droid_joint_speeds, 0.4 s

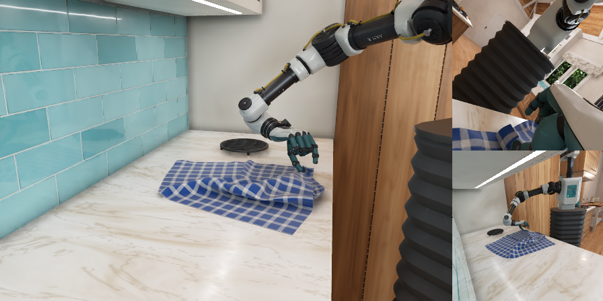R joints -39 80 72 152 -102 -144, 118 -455 47, -2 61 -79, -20 78 60, 29, tips 15 14 124, 15 73 125, 6 44 74, -10 40 66, -21 39 59. Torso joints 459. Camera 825 321 376, -47 -84 -27, -87 49 0

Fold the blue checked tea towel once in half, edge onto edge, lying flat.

[-0.03, 0.11, -0.12, 0.23, -0.15, 0.60, 0.75, 0.000, 0.013, -0.001, 0.000, 0.000, 0.000, 0.000, 0.000, 0.000, 0.000, 0.000, 0.000, 0.000, 0.000, 0.000, 0.000]
